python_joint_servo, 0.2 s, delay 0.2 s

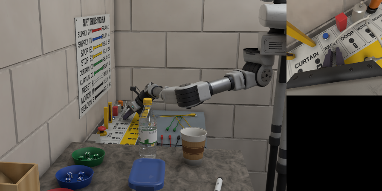R joints -43 81 100 101 -41 -54 -60, 883 -112 60, 67 -17 -72, -25 -97 0, 12. Torso joints 681. Base. Camera 363 1634 641, 23 -94 -25, -97 -24 0
arm.servo_j([-0.750, 1.409, 1.748, 1.763, -0.723, -0.947, -1.048])
arm.gripper.move(0.012)
torso.move(0.681)
base.move(0.000, 0.000, 0.000)

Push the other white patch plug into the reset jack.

arm.gripper.move(0.025)
